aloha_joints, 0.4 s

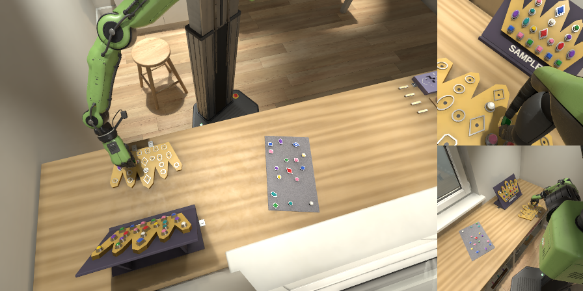R joints -46 62 41 38 81, 120 -688 62, 6 6 -100, 93 -37 3, 5, tips 15 33 124, 16 60 125, 6 45 62, -10 43 56. Torso joints 786. Base. Camera 579 -661 882, -29 30 -91, 71 71 0
[-0.810, 1.078, 0.713, 0.658, 1.413, 0.05, 0.015, 0.033, 0.124, 0.016, 0.060, 0.125, 0.006, 0.045, 0.062, -0.010, 0.043, 0.056, 0.786, 0.000, 0.000, 0.000]

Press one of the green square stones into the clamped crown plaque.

[-0.811, 1.030, 0.576, 0.683, 1.409, 0.00, 0.016, 0.042, 0.122, 0.017, 0.053, 0.123, 0.006, 0.045, 0.063, -0.010, 0.043, 0.056, 0.786, 0.000, 0.000, 0.000]
